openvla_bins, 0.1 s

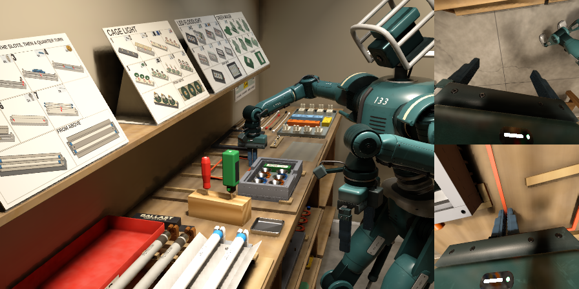R 144 78 1990, 2 95 30, -94 -8 32, 6. L 298 193 1044, 3 96 29, 62 -24 75, 110. Base. Camera 675, -2 -96 -29

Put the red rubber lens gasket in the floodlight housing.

126 128 128 128 128 128 0 128 128 128 128 128 128 255 128 128 128
